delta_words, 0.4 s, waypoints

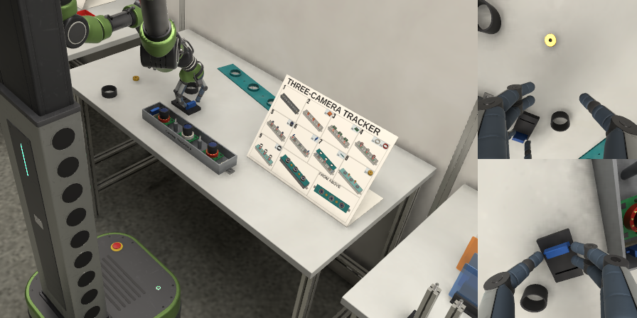R -94 1082 1643, -2 100 -1, -86 -2 -50, 42, tips 0 -30 146, 12 29 147, -12 28 146. L -231 1021 1809, 0 100 -1, 40 0 92, 68, tips 0 43 146, 12 -42 147, -12 -42 147. Base. Camera 1123, 5 63 77, 100 -8 0

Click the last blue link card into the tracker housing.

R down 1 tipnear 1 close 9t500505500i500495500m500496500 L right 0 ccw 1 open 1i500500500m500500500 B500500500
